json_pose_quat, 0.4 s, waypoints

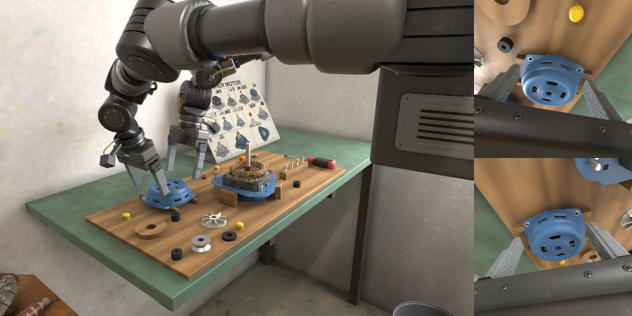R 663 -40 86, 2 31 -95, -99 11 1, 96. L 672 72 80, -5 -30 -95, 99 -11 -1, 96. Base. Camera 39 647 430, 51 -80 -32, -84 -54 -1
{"right": {"position": [0.663, -0.040, 0.086], "rotation": [0.113, -0.658, 0.737, 0.107], "gripper": 0.096}, "left": {"position": [0.672, 0.072, 0.080], "rotation": [0.099, 0.735, 0.660, -0.120], "gripper": 0.096}, "base": [0.000, 0.000, 0.000]}

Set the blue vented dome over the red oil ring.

{"right": {"position": [0.663, -0.033, 0.045], "rotation": [0.118, -0.659, 0.736, 0.103]}, "left": {"position": [0.674, 0.062, 0.045], "rotation": [0.104, 0.735, 0.659, -0.116]}}
